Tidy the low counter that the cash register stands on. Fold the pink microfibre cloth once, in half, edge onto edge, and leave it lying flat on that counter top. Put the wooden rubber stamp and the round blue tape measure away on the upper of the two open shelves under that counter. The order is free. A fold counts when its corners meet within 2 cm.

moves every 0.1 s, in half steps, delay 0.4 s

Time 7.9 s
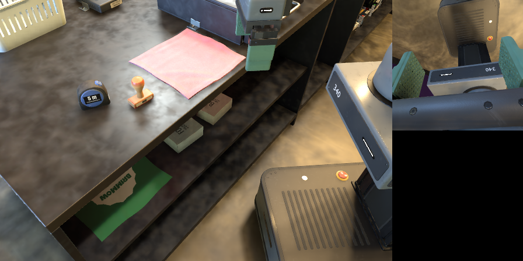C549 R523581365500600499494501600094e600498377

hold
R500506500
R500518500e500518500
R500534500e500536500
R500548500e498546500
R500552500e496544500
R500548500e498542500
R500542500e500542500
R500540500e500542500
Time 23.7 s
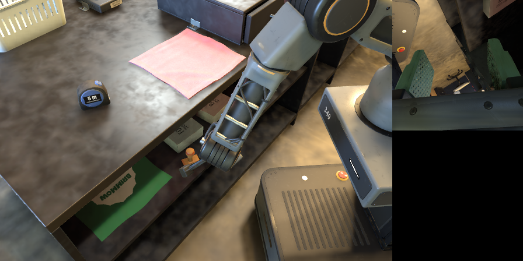C549 R516668380512580559442457570068e549551362

R486446492478552516500
R482450494478552516500
R478452496476552516503
R476454500476552514500
R474454502478552514500
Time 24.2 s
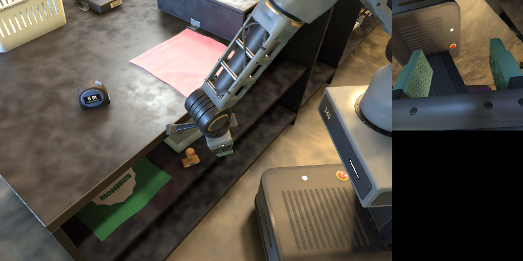C549 R514653377521592533489469594072e557540370

R470454504478552512500
R468456506476552512500
R464458510474552512500
R462458512476552514503
R460460512476552512500
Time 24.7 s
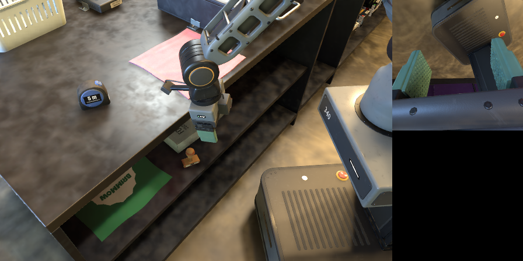C549 R507639376515599501542493590075e563533378

R456460512474550512500
R454460516474550512500
R454462518474552512500
R452464518474552512500
R448466518474550512500
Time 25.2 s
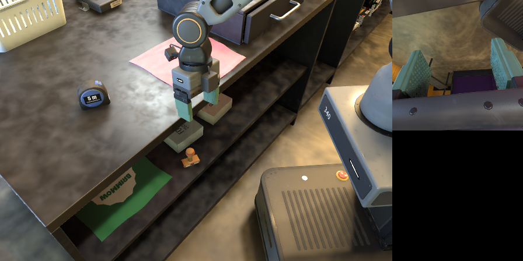C549 R498629379500597477576515564075e567531384

R448466520474550512500
R448468522474550512500
R450470522472550510500
R450472522470550510500
R448474522470550508500
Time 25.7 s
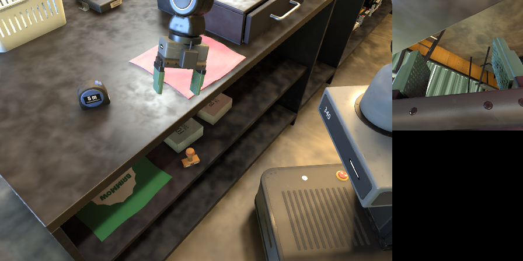C549 R485619383475588460592534517078e568530389

R448476522470550508500
R450478522470550506500
R452480522468548504500
R452482520466548504500
R452486520464546504500
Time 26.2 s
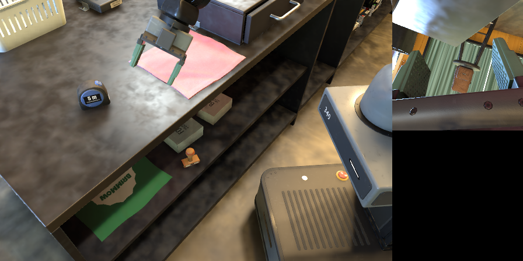C549 R471611389449574456585539465078e567532392

R452492518464546504500
R448498518464546502500
R448510514466540502500
R448522508470534500500
R458528502480522500500
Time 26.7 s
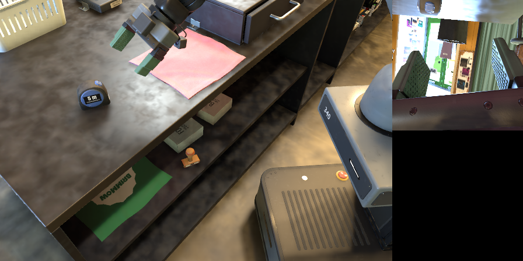C549 R458607395428559462559523423078e564535393

R472526496490510500500
R486518496
hold
hold
hold
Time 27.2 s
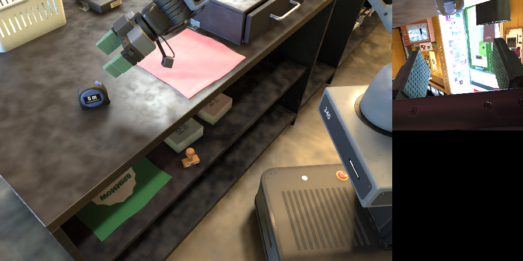C549 R446611397419550471534500406078e556542394

R494508498
R486520496
R472540494
R462554490500498502500
R458558488
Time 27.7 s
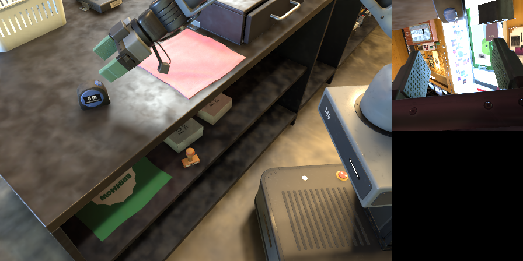C549 R444613397418550471533500406078e555543394

R460552488
R462542490
R466536490
R472528492
R480520492500500500500
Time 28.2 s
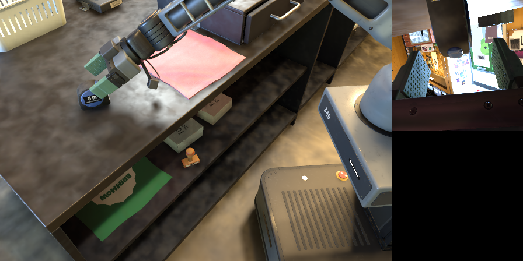C549 R435626394418550470534500406078e546556394

R488510496
hold
hold
R500500500500500500460
R500500500500500500460
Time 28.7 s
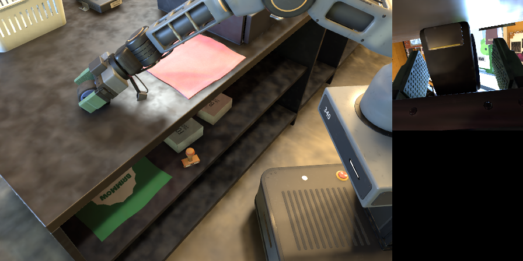C549 R429633392419550470534500406078e542565393

R500500500500500500460
R500500500500500500460
R500500500500500500460
R500500500500500500460
R500500500500500500460
R500500500500500500462
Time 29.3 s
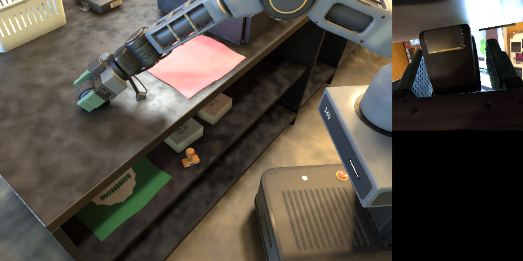C549 R428633392418550470534500406056e542565393

hold
hold
hold
hold
R500488500
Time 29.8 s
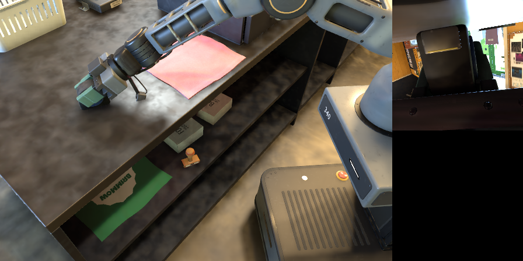C549 R428633392418550470534500406032e542565393

R502474500
R508446498500498500500
R518426494498496498500
R548424486496490494500
R580440476494486492500
R602462472492484492500
R612484470492484492500
R616500470492484494500
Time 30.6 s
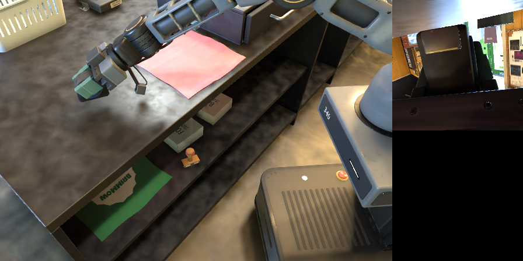C549 R431621391420550468536499407032e547554393

R616508472492484496500
R616516476492486496500
R614522480494488498500
R614528482494490498500
R612536486494492498500
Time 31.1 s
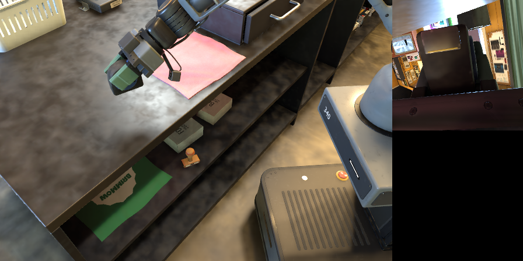C549 R459615384428552455548491413032e562536391

R608544492494494498500
R604552496494496500500
R600560502
R596564510496500500500
R590568518496502500500
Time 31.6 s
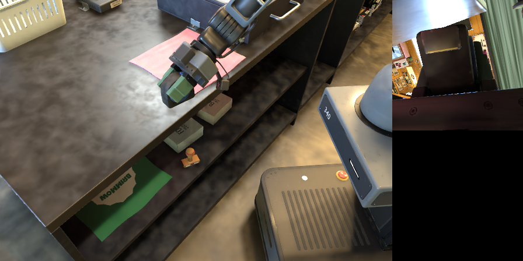C549 R488622380433550446555485418032e572529392

R584572528496506502500
R576574540498512504500
R570574552500516506500
R560570564500520506500
R554570572502524508500
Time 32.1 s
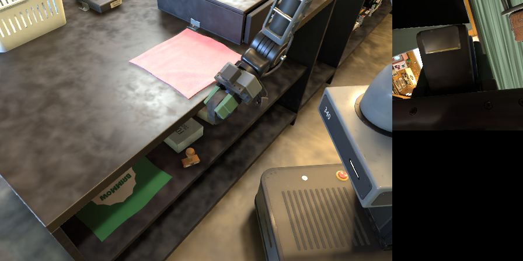C549 R513638383432548444555483418032e568534402

R548570580504526508500
R544568584506530508500
R540566586508532506500
R538568588508532506500
R536568592508532504500
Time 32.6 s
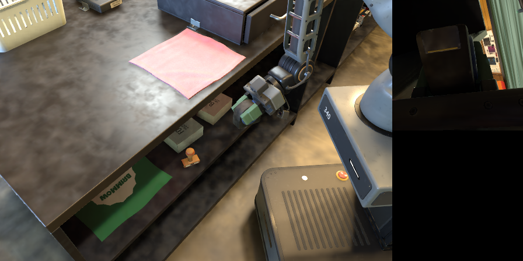C549 R530657399421543457541486410032e567553427

R532566596508534502500
R528562600508534502500
R524560602508534500500
R522556604508532498500
R518554606506532498500
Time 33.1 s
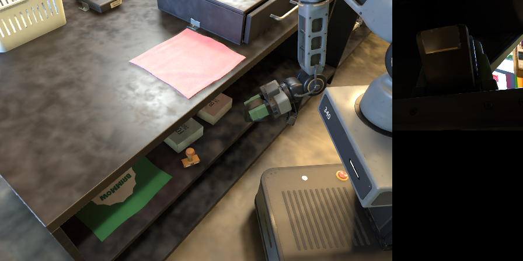C549 R540675422410540484515494401032e579574446

R514550610504530496500
R512548610502530496500
R512548610502530494500
R510550610500528494500
R506552610498528492500
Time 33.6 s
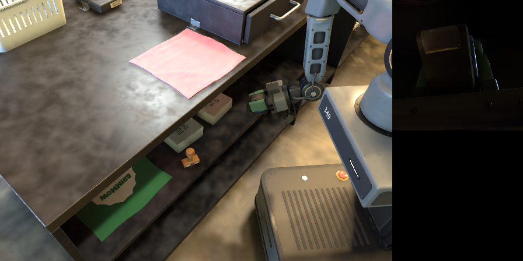C549 R546691449409540513486500401032e589587453

R506556606496528492500
R504560596494526492500
R502564582494522492500
R500562558496516494500
R500554534496510496500
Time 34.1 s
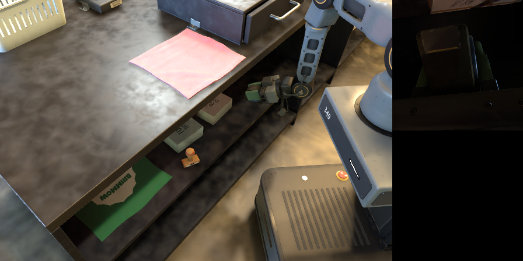C549 R549705478417544535461502408032e592599454

R500540516498506498500
R500528506
R498516500500502498500
hold
hold
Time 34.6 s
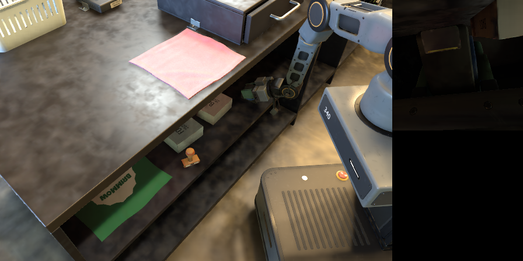C549 R549721494425549545448500414032e593614452

hold
hold
R502504502498500500500
R502508502
R502510500
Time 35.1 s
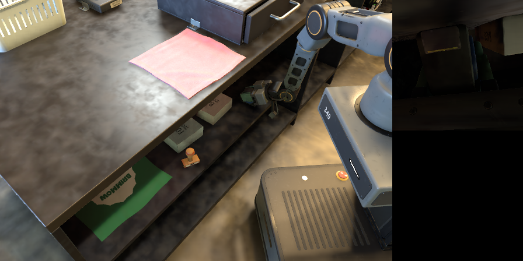C549 R549724494426550546447500415032e593616451

R500510500
R500510500
R500498498
hold
R500498500
hold
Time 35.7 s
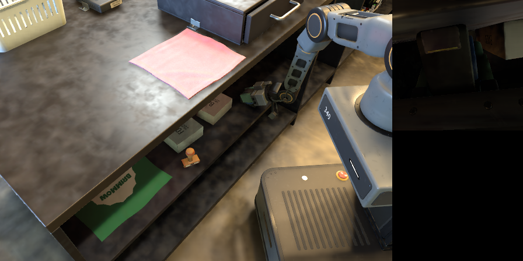C549 R549725494426550546447500415032e593618450

hold
hold
R500500500500500500534
hold
hold
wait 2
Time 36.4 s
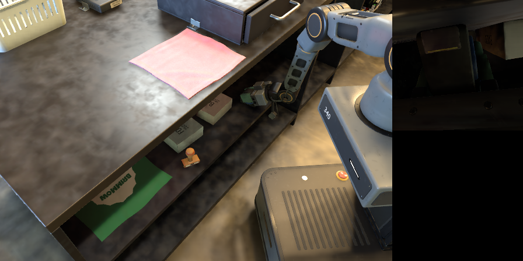C549 R549725494426550545447500415032e593618450

hold
hold
hold
R504498498
R512496492
R524490484
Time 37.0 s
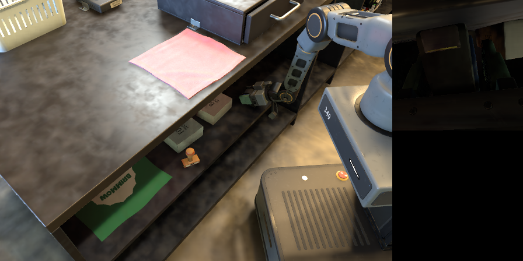C549 R549725494426550545447500415064e593618450

R544482472
R564476460500498500500
R578468450500494498500
R578458442498488496500
R566442436494480492500
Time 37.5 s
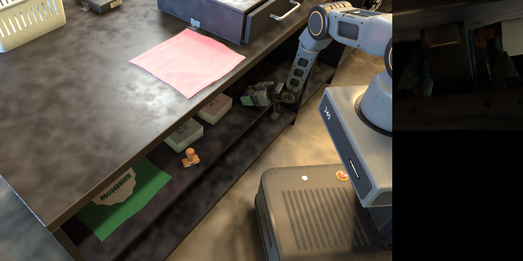C549 R553724492426550545447500415066e596614452

R550428432492470488497
R536418430492462486500
R524412430492458484500
R514408430492458484495
R506406432492460486490
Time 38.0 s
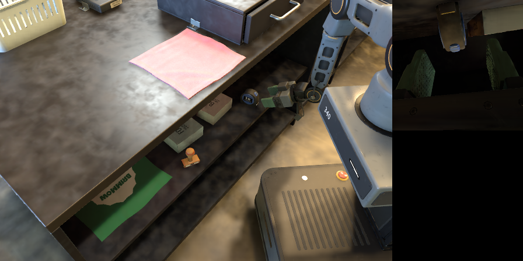C549 R572712477425555536456500410066e611597457

R500406434492462486500
R494404438492462486494
R488402440494462484500
R484402442496464484494
R478404444498464482500
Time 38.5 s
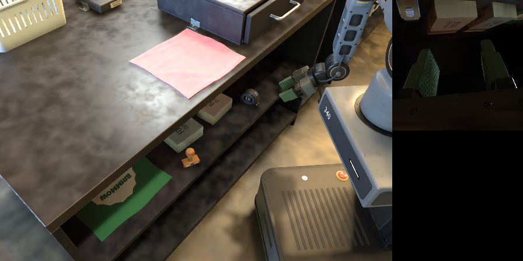C549 R577689460425566506490498401053e614568453

R474404448500464482494
R468406452502464480500
R464406456504466478495
R458408460508466478500
R450410466512468478500
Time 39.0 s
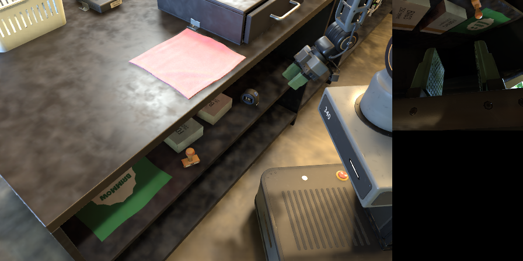C549 R573663444438577482521493402036e605539434

R442412474514470478500
R436416480516472476500
R430422486518474476500
R424428492520478474500
R416434498524480470500
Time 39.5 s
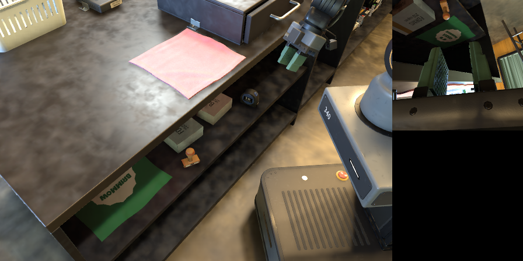C549 R562639434462588473547493412030e600521405

R414446502528482468500
R418460506534482466500
R428480508538484468500
R440508508536486474500
R458528508526490482500
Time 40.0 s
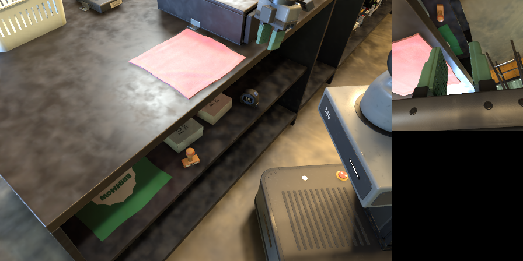C549 R542619431490599486564495423030e596519393

R478534504514494492500
R494526502
hold
hold
R500500500500500500500
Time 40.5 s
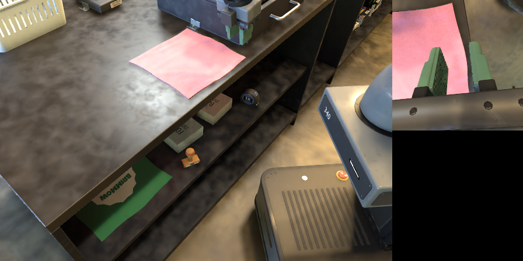C549 R526619432514598514572499431030e582523394

hold
R500502500
R502504502504500498500
R506510506508500494500
R508516510512500488500
R510524514516500484500
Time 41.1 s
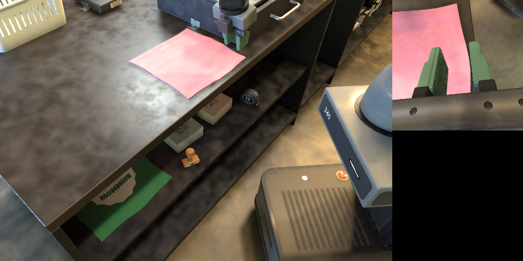C549 R526622432514598515573500431030e581524394

R512530516520500480500
R514532516520502480500
R512528514518502482500
R508524510516500486500
R506524506
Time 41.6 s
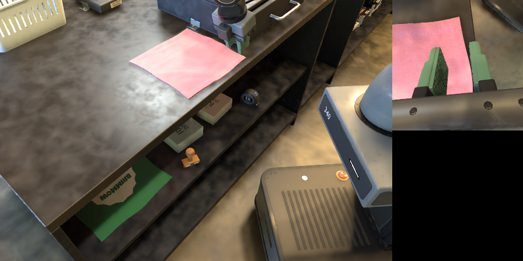C549 R528627435525593527573500431030e576527395

R504524504504500496500
R504522502
R500516500500500500500
R500508500
hold
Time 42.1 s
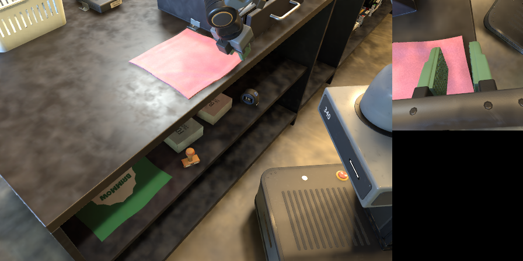C549 R531634438535586536572500431030e569531397

hold
R500500500
R500502500
R500504500
R500504500
R500504500
R500504500
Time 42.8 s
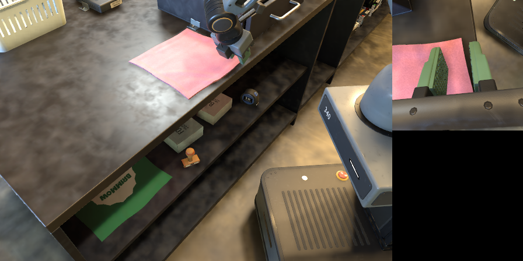C549 R531636438535586536572500431030e568532397

R500504500
R500504500
R500504500
hold
hold
